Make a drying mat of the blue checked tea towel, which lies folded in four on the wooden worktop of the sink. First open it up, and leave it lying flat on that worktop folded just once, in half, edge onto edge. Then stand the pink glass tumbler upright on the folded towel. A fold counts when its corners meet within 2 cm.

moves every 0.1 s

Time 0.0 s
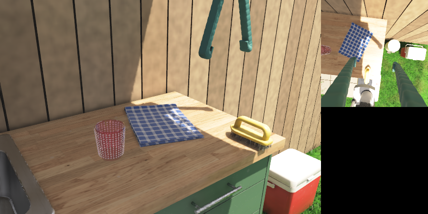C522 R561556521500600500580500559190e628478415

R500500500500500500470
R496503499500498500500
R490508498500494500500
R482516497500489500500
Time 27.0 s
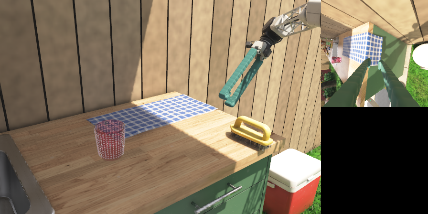C522 R578620574443571458557571542040e647518493

hold
hold
hold
R500491500
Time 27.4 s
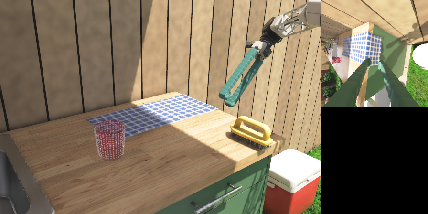C522 R578619574443571458557571542040e647518493

R501481501
R502468501
R500461501500500500540
R486461493502499498540
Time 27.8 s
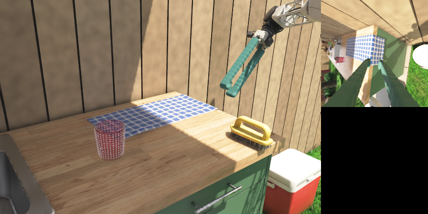C522 R578606575444572459558570542041e647517491

R469470485504499495540
R457483478506500492540
R453496477506501491540
R451502475507500491540
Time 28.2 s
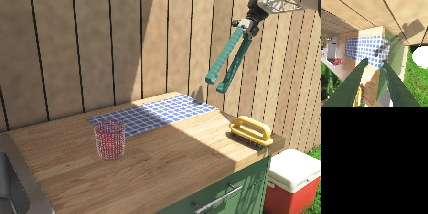C522 R560600566453581465565559548073e636507479

R452504476507500491540
R452503475507500491540
R451503476507501491540
R451503475507501492535
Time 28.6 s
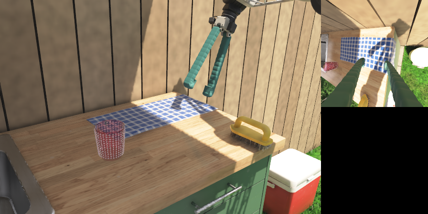C522 R539602555464589473572545553109e623500465

R452503476507500492500
R452503476507500492500
R451503475507500492500
R451503475507500492500
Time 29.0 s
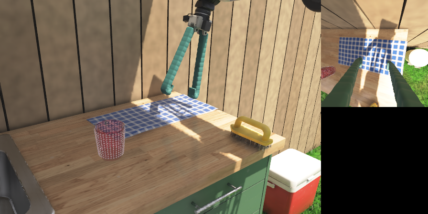C522 R519603544477596482577529557130e610497453

R451504476507501492500
R451503476507501492500
R451503476507500492500
R451505476506500492500
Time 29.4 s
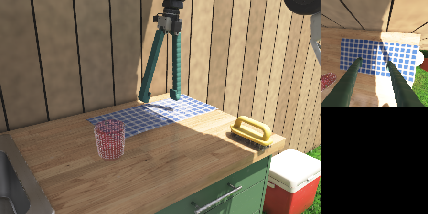C522 R498605534490599492580513559130e595498445

R453506476506500492500
R461507479506500493500
R468508482504500495500
R475511486502500498500
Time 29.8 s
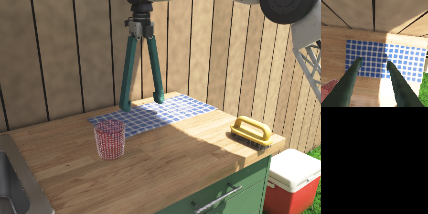C522 R482608525500600500581500559130e580503440

R478514488
R482517489
R485519490
R488517491
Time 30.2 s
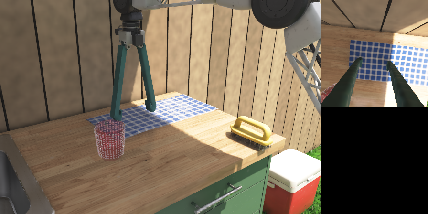C522 R476615521501600500581499559130e574505439

R491514493
R495508496
hold
hold
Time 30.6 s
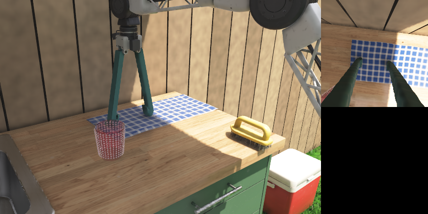C522 R473619519500600500581500559130e573505438

hold
hold
hold
R500502500
R500505500
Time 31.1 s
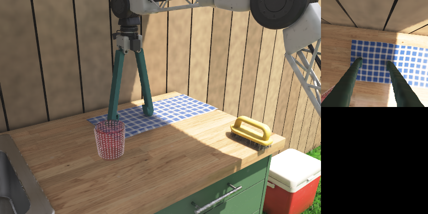C522 R473619519500600500581500559130e573505438

R501507500
R501505500
R498504498
R493503494
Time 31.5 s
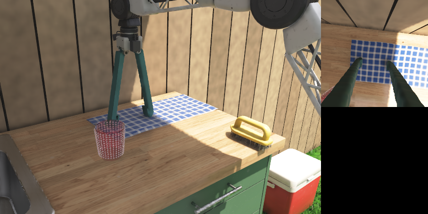C522 R473619519500600500581500559130e573505438

R486503489
R479503485
R474502481
R470502479
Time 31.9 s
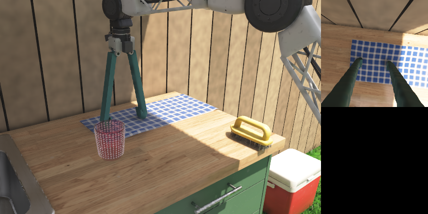C522 R465619513500600500581500559130e569507437

R469502478
R468503477
R469503477
R468502477
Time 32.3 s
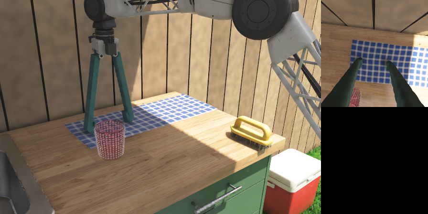C522 R452619504500600500581500559130e561511434

R468503477
R468503477
R470503479
R473503480
